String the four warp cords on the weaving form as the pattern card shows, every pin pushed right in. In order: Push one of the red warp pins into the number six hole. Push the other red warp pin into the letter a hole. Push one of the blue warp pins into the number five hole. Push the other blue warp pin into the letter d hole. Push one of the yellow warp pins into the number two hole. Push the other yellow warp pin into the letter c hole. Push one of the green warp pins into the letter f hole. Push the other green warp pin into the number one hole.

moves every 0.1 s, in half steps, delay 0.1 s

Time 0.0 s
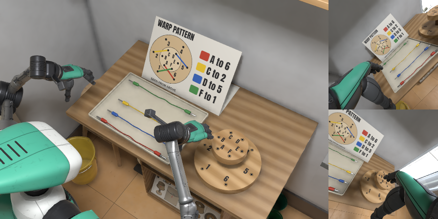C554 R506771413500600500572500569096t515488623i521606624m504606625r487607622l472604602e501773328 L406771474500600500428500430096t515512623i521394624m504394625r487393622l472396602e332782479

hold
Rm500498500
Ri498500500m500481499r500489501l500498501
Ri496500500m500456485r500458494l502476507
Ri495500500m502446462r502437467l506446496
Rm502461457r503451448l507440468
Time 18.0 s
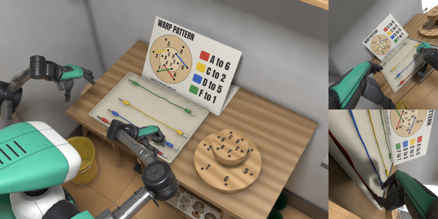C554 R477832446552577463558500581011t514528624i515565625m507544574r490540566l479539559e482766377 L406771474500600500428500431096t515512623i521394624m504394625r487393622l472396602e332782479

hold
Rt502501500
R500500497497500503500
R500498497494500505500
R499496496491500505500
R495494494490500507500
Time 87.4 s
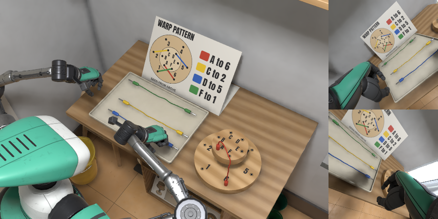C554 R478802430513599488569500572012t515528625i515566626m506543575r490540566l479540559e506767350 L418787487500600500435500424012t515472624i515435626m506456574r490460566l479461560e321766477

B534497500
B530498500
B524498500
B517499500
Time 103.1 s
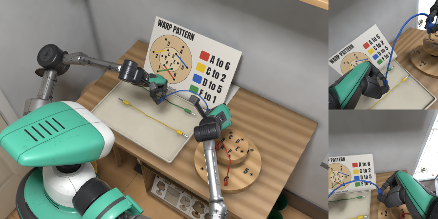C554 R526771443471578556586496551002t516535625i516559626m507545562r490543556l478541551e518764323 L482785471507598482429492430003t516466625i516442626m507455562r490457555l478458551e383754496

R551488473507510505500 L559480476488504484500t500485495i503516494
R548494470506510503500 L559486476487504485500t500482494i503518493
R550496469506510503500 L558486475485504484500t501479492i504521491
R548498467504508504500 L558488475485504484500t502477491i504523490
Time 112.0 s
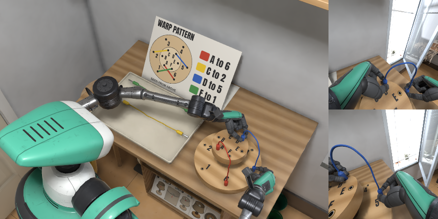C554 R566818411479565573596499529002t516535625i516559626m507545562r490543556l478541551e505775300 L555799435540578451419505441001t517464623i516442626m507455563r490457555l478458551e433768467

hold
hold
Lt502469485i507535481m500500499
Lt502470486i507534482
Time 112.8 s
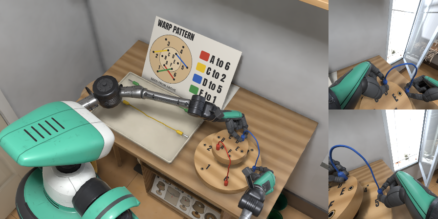C554 R566818411479565573596499529002t516535625i516559626m507545562r490543556l478541551e505775300 L555799435540578451419504441002t516465624i516442626m507455562r490457555l478458551e433767467

Lt500501500i499498500
L499498501t500501500
Lt500505500i499495499m500501501r500501501l500501501
Lt500510500i500490499m500502504r500503503l501503503
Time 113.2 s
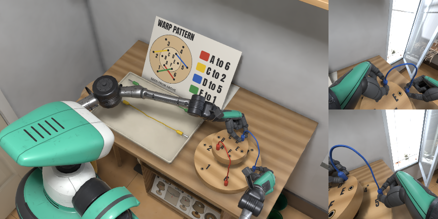C554 R566818411479565573596499529002t516535625i516559626m507545562r490543556l478541551e505775300 L555798436540578451419504441006t516468624i515438626m507455563r490457555l478458551e433767467

Li500491499m500503505r500501504l501503504
Lt499505501i500495500m499500507r500502504l501501505
Li500499500m499499506r500501506
Lm500499505l500500502
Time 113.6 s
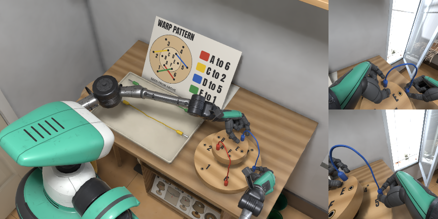C554 R566818411479565573596499529002t516535625i516559626m507545562r490543556l478541551e505775300 L555798436540578451419504441019t515477624i515429625m506457570r490459560l479461556e433767467

Lm500500502r500500504l500500502
Lm500500502
Lr500500502l500500502
hold
L497494503
L494486505
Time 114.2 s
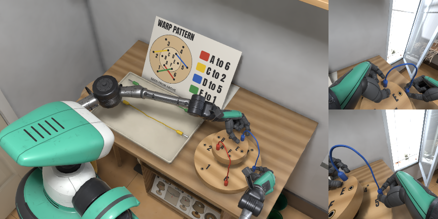C554 R566818411479565573596499529002t516535625i516559626m507545562r490543556l478541551e505775300 L555798436540578451419504441019t515477625i515429625m506457574r490460566l478461559e433767467

L488478511
L485474513
L486474515
L486474515
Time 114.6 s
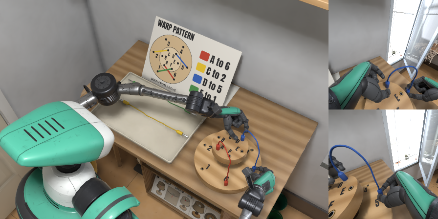C554 R566818411479565573596499529002t516535625i516559626m507545562r490543556l478541551e505775300 L553794437540578451419504441019t515477625i515429625m506457574r490460566l478461559e431765469

L489478512
L492482510
L496490504
hold
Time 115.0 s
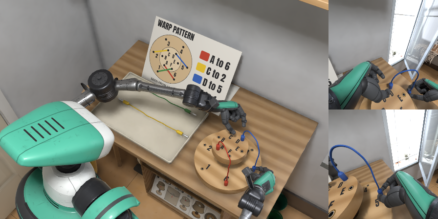C554 R566818411479565573596499529002t516535625i516559626m507545562r490543556l478541551e505775300 L551790440540578451419504441019t515477625i515429625m506457574r490460566l478461559e429764471

L500500500
hold
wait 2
R499500501t502518493i502484494
R499502501i502483494
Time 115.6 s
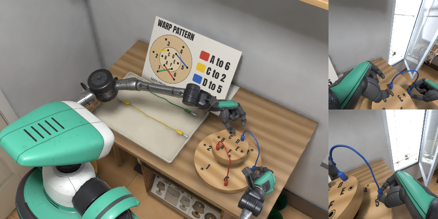C554 R566818411479565573596499529002t516535625i516559626m507545562r490543556l478541551e505775300 L551790441540578451419504441019t515477625i515429625m506457574r490460566l478461559e429764472

R497504500
R499506499
R499506499t501517494i503482493
R500506500
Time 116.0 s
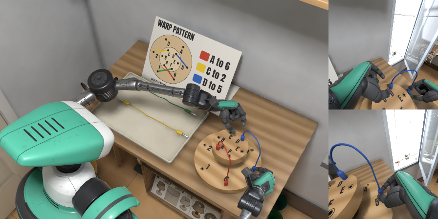C554 R566819411479565573596499529001t516536624i515560626m507545562r490543556l478541551e505775300 L551790440540578451419504441019t515477625i515429625m506457574r490460566l478461559e429764472

R500506500
R499508499
R497508500
R499510501
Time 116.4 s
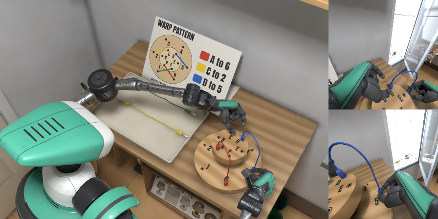C554 R566821411479565573596499529001t516536624i516559626m507545562r490543556l478541551e505776300 L551790440540578451419504441019t515477625i515429625m506457574r490460566l478461559e429764472

hold
R500504500
hold
R500500500
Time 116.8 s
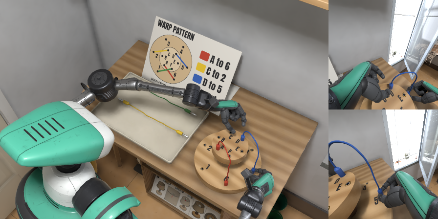C554 R566822411479565573596499529001t516536624i516559626m507545562r490543556l478541551e506776300 L551790440540578451419504441019t515477625i515429625m506457574r490460566l478461559e429764472

hold
hold
R499500499t501520492i503480492
R499502499i504479492
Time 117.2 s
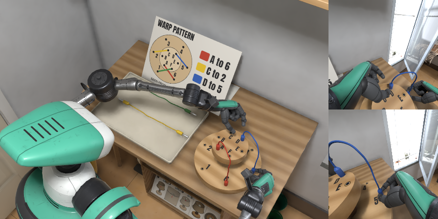C554 R566822411479565573596499529001t516536624i516559626m507545562r490543556l478541551e506776300 L551790440540578451419504441019t515477625i515429625m506457574r490460566l478461559e429764472

R499506499
R499510499
R499512499t502522491i502477490
R500514500t502526489i502473487
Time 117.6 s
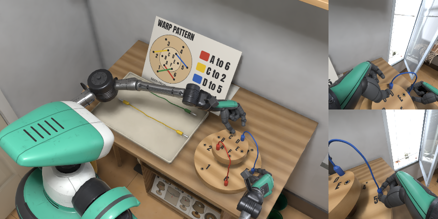C554 R565823411479565573596499529001t516536624i519559626m507545562r490543556l478541551e506776300 L551789440540578451419504441019t515477625i515429625m506457574r490460566l478461559e429764472

R500514500t503529487i503469485
R500512500t504533484i505466482
R500514500t505537481i507463479
R500520500t505540477i508460476
